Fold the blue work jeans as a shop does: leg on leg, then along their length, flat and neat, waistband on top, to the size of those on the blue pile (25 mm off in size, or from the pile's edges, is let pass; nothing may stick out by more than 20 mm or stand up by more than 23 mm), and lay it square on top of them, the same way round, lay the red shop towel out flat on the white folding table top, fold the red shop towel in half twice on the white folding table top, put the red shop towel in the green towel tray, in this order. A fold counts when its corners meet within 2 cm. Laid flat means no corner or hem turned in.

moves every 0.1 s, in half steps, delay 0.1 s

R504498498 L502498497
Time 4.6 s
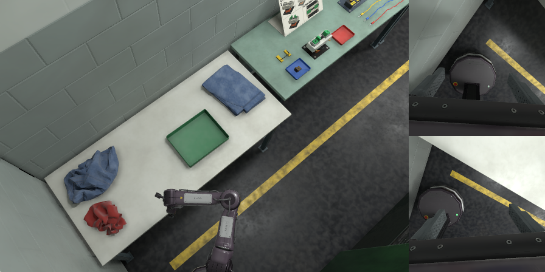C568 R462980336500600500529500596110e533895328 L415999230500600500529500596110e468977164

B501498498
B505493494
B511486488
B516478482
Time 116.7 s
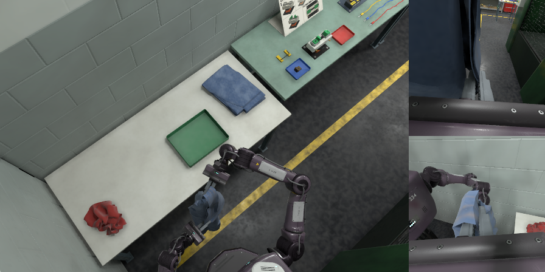C568 R503872329455537419412500548006e608874343 L509943312571534562566499425005e448940197

hold
hold
hold
hold
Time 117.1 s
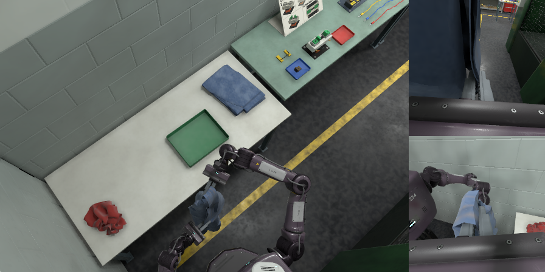C568 R503872329455537419412500548006e608874343 L509943312571534562566499425005e448940197

hold
hold
hold
hold
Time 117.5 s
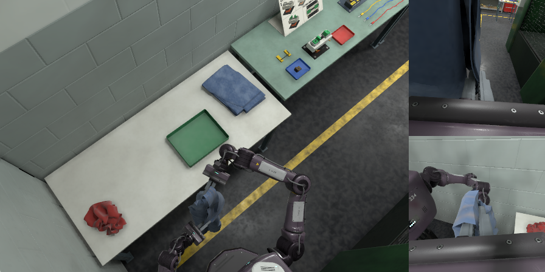C568 R503872329455537419412500548006e608874343 L509943312571534562566499425005e448940197

R502498497500500500500 L498498496
R505510503507506497500 L485496494498498506500
R508522510513510495500 L471494490495496514500
R508526513516512494500 L465492488494494515500
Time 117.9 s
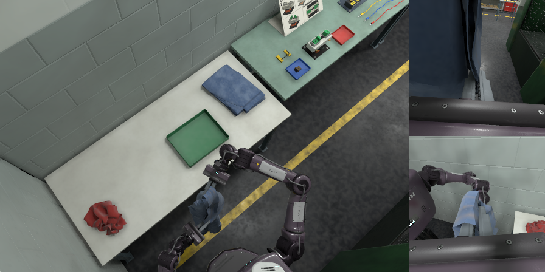C568 R503874330453541422414500551006e610871342 L506943311569537562567501425005e446938196

R505526513516514494500 L465492488493494514500
R504526515517514492500 L462492489493494514500
R506526516517514492500 L462492489494494515500
R507526514517514492500 L463492487492496516500
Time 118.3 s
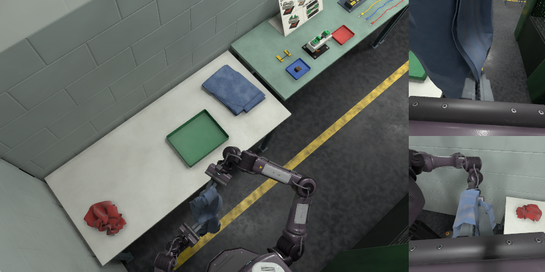C568 R504880333449552432419497558006e613868339 L498942309562547563569504428005e445933195

R508524513517514492500 L463494487492496516500
R510522514516514494500 L465494488494494515500
R510524514518514495500 L465494488494494515500
R510524514519514493500 L466492489493494514500
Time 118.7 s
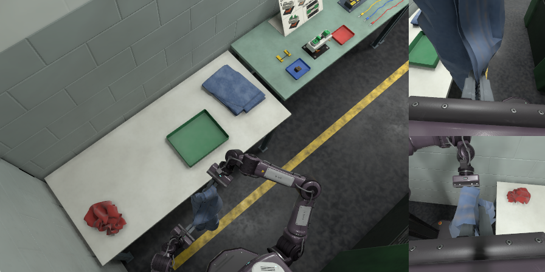C568 R505886337445563445425493566006e617864336 L490941307554557562571509430005e443928195

R512524515517514492500 L466494489493494514500
R509526516516514494500 L466494489493496514500e492474509
R508528513516512494500 L467492492492496516500e492466509
R510530514517510490500e495492497 L470488494492496519500e492460516
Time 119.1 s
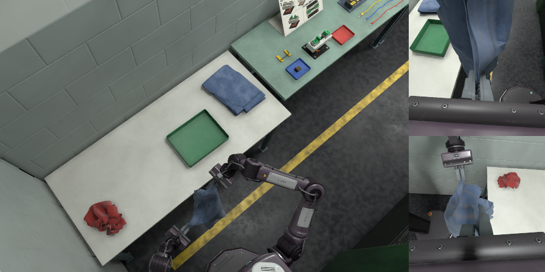C568 R506893341443572461432486572006e619861333 L482940305544566560573513433005e442923196

R510530514517510490500 L473488496491498520500e491458523
R508532513517508490500 L471490497489498519500e493458529
R507532512517508490500e483496503 L472488498489498519500e495456528
R509534511517508490500 L474486499489498519500e497456529
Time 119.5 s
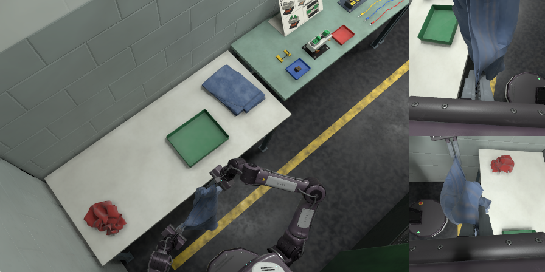C568 R508902345447582477437481575006e618859332 L474937305531577555572519433005e440911201

R509534511515506488500e491494503 L476486500488498521500e498454532
R511532512517506490500 L474486502490498522500e500454532
R511532512518508488500e479506503 L473486501491498520500e502448526
R508530513517508490500 L471484500489498519500e507438522
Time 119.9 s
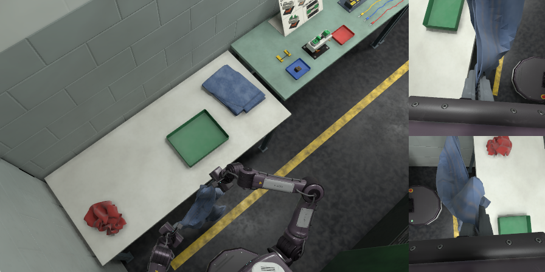C568 R509910348453587488439477575006e617859332 L468935305519585549570523432005e439904205

R508534513515508488500 L471484500489498519500e510434521
R510534514515508488500 L471486500490496522500e513436521
R510534514517508490500 L473486501490498522500e515440520
R509534511517506490500 L471484500489498519500e518442520
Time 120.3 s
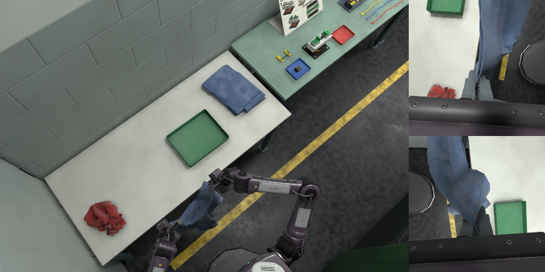C568 R510918352461592502441473576006e613858332 L461933306505591542567528431005e441890209

R509532511517506490500 L472484498489498519500e521444519
R511532512517508490500e472502505 L473484496491498520500e523446520
R509528511517508490500 L476484496491498520500e523452520
R508514506e480506508 L488488497
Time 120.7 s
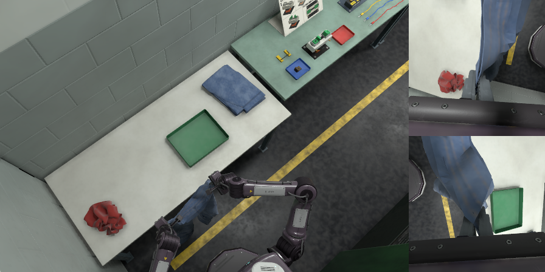C568 R512926355469594517442468575006e609857332 L454930306490594534563532429005e446877212

R506502499 L498494496
hold
hold
hold
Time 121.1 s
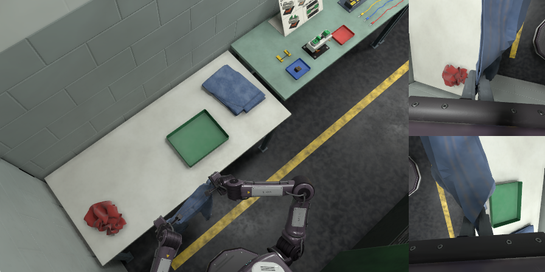C568 R513929356472594521443466575006e607858333 L452929306486594532562533429005e447874213

hold
hold
hold
hold
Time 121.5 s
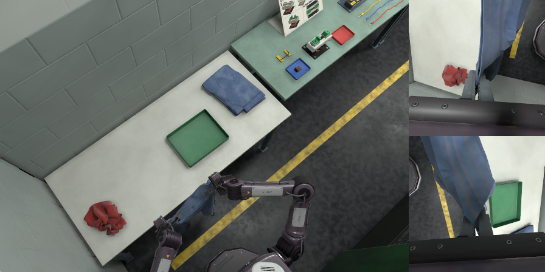C568 R513928356472594521443466575006e607858333 L452929306486594532562534429005e447874213

hold
hold
hold
hold
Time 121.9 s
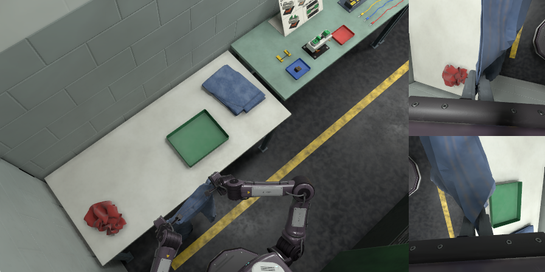C568 R513928356472594521443466575006e607858333 L452929306486594532562533429005e447874213

hold
L501496498499500502500
hold
hold
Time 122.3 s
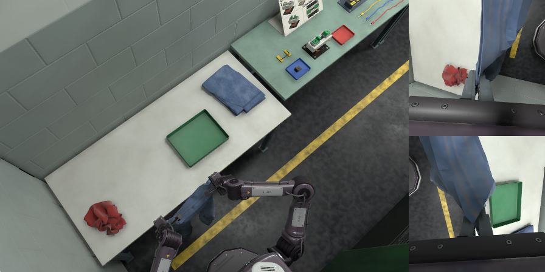C568 R512928356472594521443466575006e607858333 L452929306485594531562533429005e448874214

R502492497 L502492497
R502478497e493482500 L503478495e502480501
R502460497e494464501 L503462495e502462501
R503448495e494456501 L502450497e501456503
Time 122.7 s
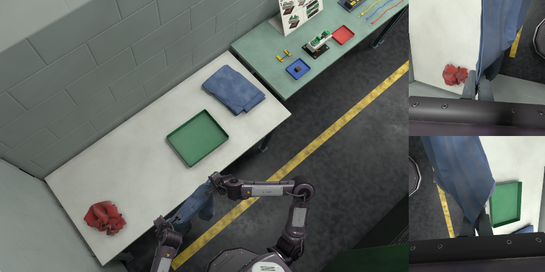C568 R512927356472594521443467575006e607856333 L452927306485594531562533429005e448872214

R505444496e493456500 L502446497e501456506
R504448498e493458500 L504450498e501458506
R501456498e492460502 L502456497e499460504
R501466498e492462504 L502464497e498464503
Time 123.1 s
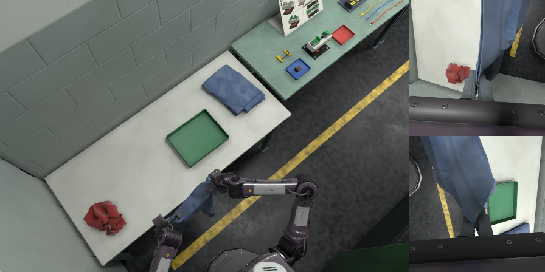C568 R513915356472594521443466575006e607846332 L453916306485594531561534429005e448862214

R502478497e494472505 L501476498e498472503
hold
L502498497
hold
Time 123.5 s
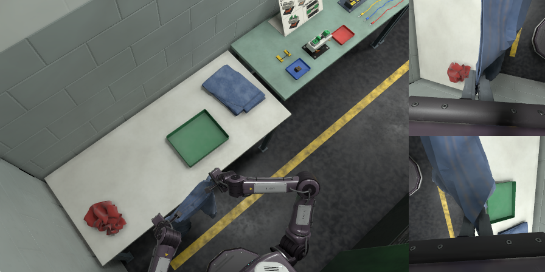C568 R513911356472594521443466575006e607840333 L452912306485594531562533429005e448856214

hold
R502494497
hold
hold
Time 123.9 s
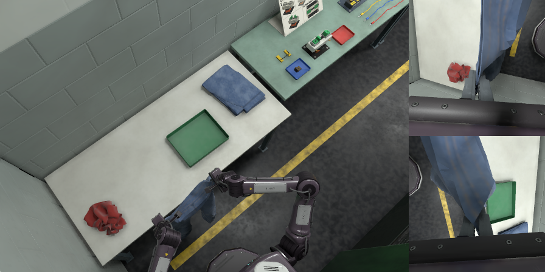C568 R513911356472594521443466575006e607840333 L452911306485594531562533429005e448856214

hold
hold
hold
hold
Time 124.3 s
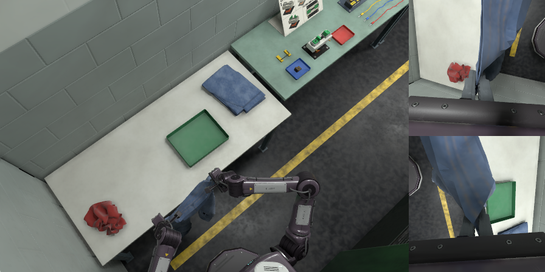C568 R512911356472594521443466575006e607840333 L452911306485594531562533429005e448856214

hold
R498526492491498506500 L512494503
R495554489481498514500 L521492512e510486517
R496564492476498518490 L525492517
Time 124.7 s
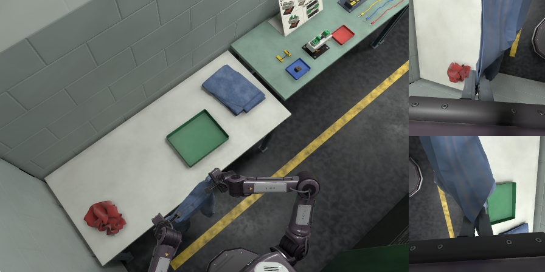C568 R512916355470594516443468576006e609845336 L454911307485594531562533429005e449854215

R496560492476496518500 L528492516502500501500e513482516
R498560489476496518500 L526492515
R497560483476498518500 L524492511e514482519
R495562482477498516500 L522492510
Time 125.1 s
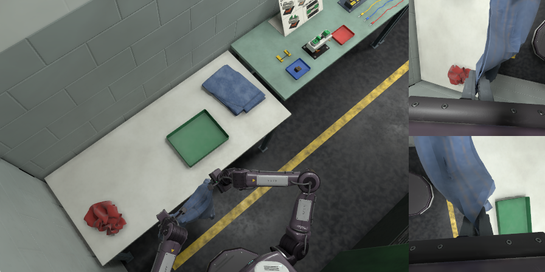C568 R510929354459591500444475579005e614854341 L458911311485594531561534429005e451852218

R493562481477496516500 L522494510503500499500e515484517
R489558480476498518500 L519496511
R485554480476498518500e497544515 L518494512e515486517
R481550478477496516500 L521494512
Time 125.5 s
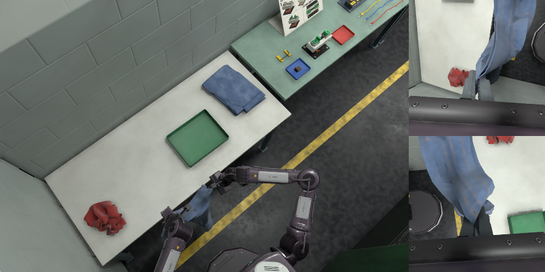C568 R508943351449584483445483582005e617866345 L463910314485594532561534429005e454848221

R479548474479494517500 L522494510e518484517
R477548470478494519500 L520496509
R475546466478492519500 L518494510e516486516
R470544465478492519500 L518496510
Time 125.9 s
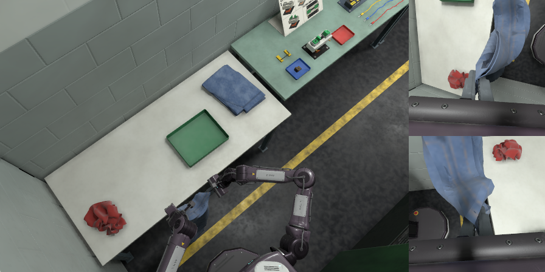C568 R503955346440573467444490582005e616876348 L467910318485594532562534429005e457845224

R465546466479494517500 L518496510e518488517
R467548470479494517500 L519498511
R472548474478494519500 L518496510
R473546472478494519500 L518494510
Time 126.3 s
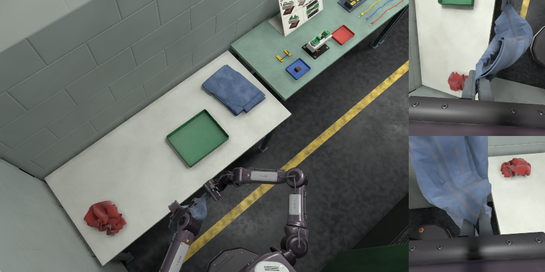C568 R496966339433558453440495580005e610887350 L471910321485594532561534429005e461842227

R473544472480494515500 L516492508
R484526482489496509500 L511494502
hold
L503494495
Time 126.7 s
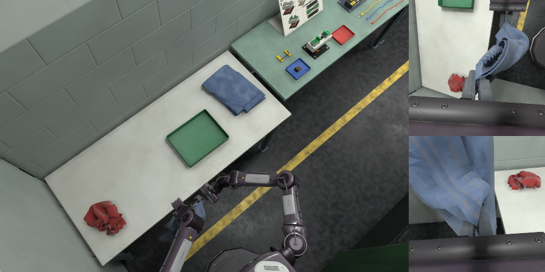C568 R491975335430542443437499577005e603900350 L474910324485594532561534429005e462842230

hold
R502498497498500499500
hold
hold
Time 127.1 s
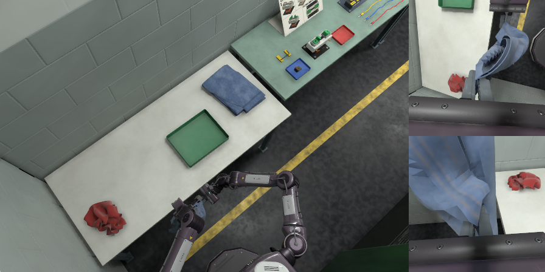C568 R491975335430543443437499577005e603900350 L474910324485593532561534429005e462842230

hold
R501500496500500500540
R502500494500500500540
R501498496500500500540
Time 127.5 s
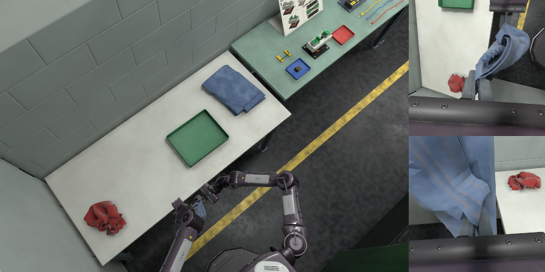C568 R491975335430542443437500577005e603900350 L474910324485594532561534429005e462842230

R501498496500500500540
R501498496500500500540
R501498496500500500540
R502498497500500500540
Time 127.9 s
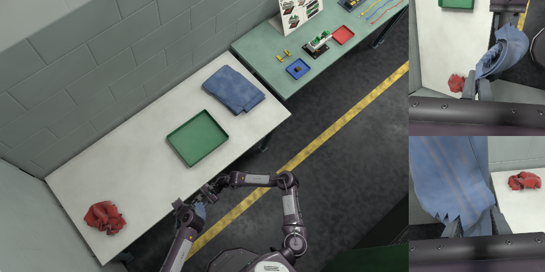C568 R491975335430542443437500577045e603900350 L474910324485594532561534429005e462842230

R502498497500500500530
hold
hold
hold
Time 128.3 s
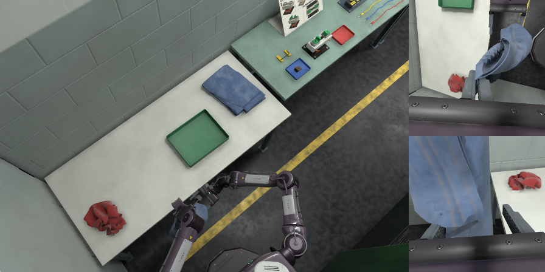C568 R491975335430542443437500577088e603900350 L474910324485594532561534429005e462842230

hold
hold
hold
R498496496
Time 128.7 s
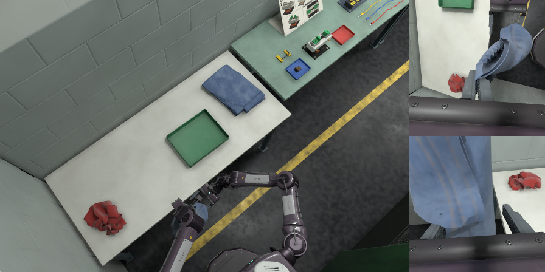C568 R491975335430542443437500577088e603900350 L474910324485594532561534429005e462842230

hold
hold
hold
hold
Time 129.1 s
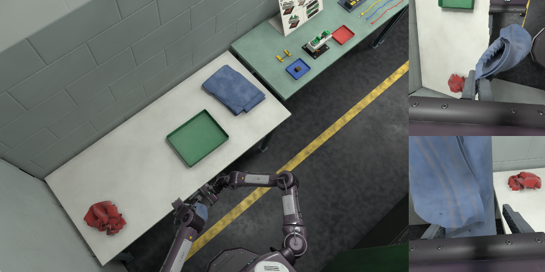C568 R490975335430542443437500577088e603900350 L474910324485593532561534429005e462842230

hold
hold
hold
hold
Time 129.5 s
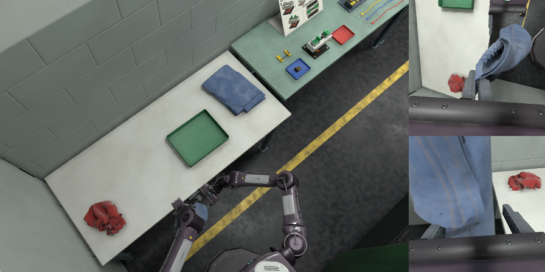C568 R490975335430542443437500577088e603900350 L474910324485594532561534429005e462842230

hold
hold
R525488517
R549480538e526480501
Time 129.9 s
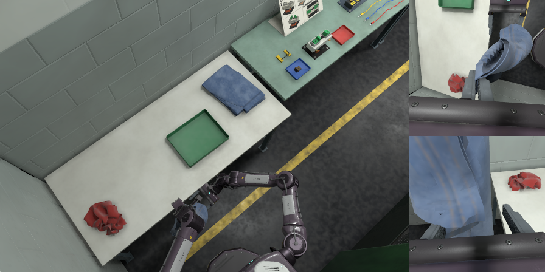C568 R490975335430542443437500577088e603900350 L474910324485594532561534429005e462842230

R560478548 L503494495
R561480546
R561480546
R560478548
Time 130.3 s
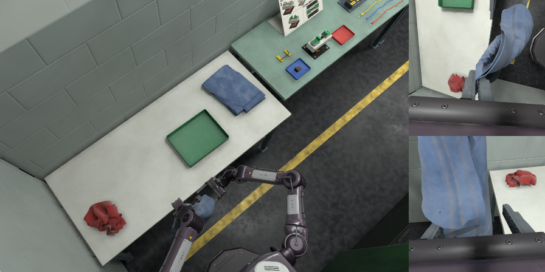C568 R502971345430542443437500578088e611895350 L474910324485594532561534429005e462841230

R561478546
R560480543
R558480542
R555482540
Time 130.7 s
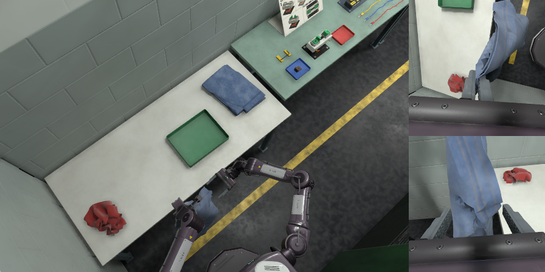C568 R516967356430542443437500578088e620892349 L474910324485594532561534429005e462841230

R533488522
R511494505
hold
hold
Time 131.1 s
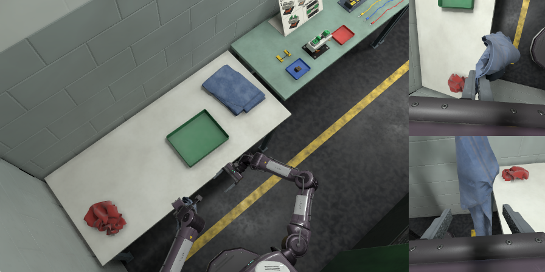C568 R524964363430542443437500578088e623890348 L474910324485594532561534429005e462841230

hold
hold
R501498496
hold
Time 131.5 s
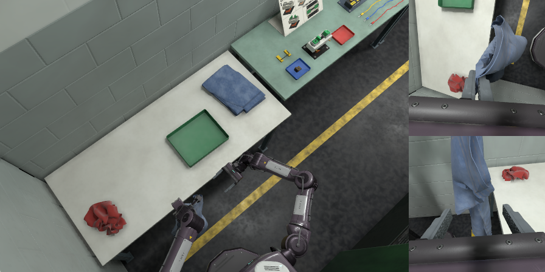C568 R523964362430542443437500577088e623890348 L474910324485594532561534429005e462841230

hold
hold
hold
hold
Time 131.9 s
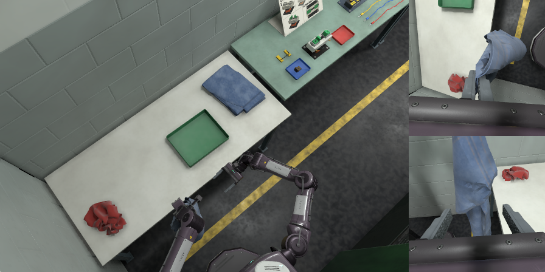C568 R523964362430542443437500577088e623890348 L474910324485594532561534429005e462841230

hold
hold
hold
hold
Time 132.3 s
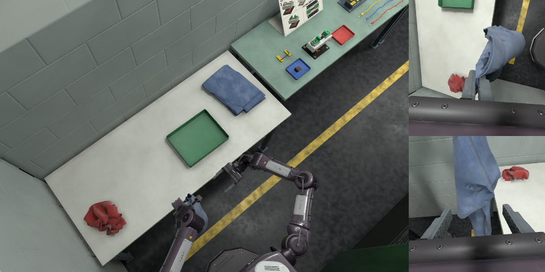C568 R523964362430542443437500577088e623890348 L474910324485594532561534429005e462841230

hold
hold
hold
hold
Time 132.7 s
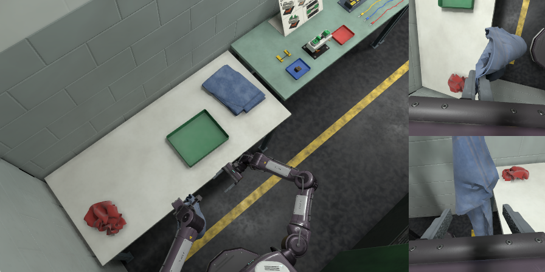C568 R523964362430542443437500577088e623890348 L474910324485594532561534429005e462841230

hold
hold
hold
hold
